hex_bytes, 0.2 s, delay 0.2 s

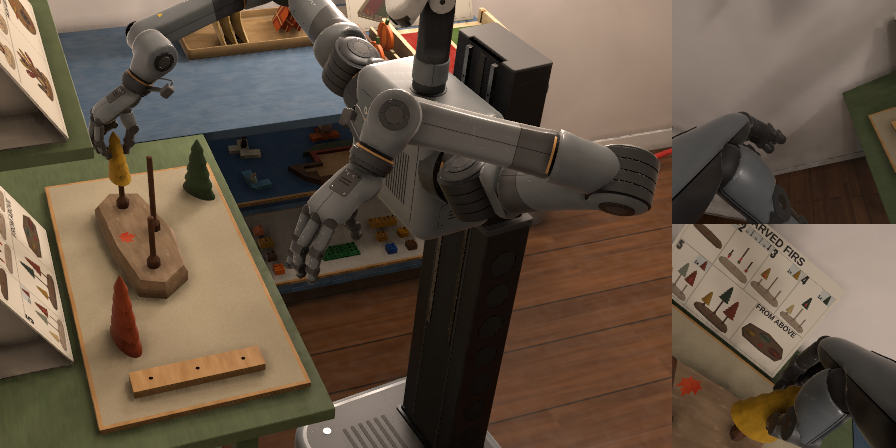R -402 1105 1726, 2 100 -3, -92 0 -40, 21, tips 17 27 123, 25 63 124, 6 64 124, -13 42 57. L 32 880 1131, 0 100 0, 72 0 69, 96, tips 17 13 122, 29 -106 123, 6 -107 125, -18 -107 121. Camera 1297, 3 59 80, 100 -5 0

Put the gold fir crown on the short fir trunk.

7FD800842800800800F13800800800800800800800800800800800800800800800800800800000800800800800800800800800800800800800
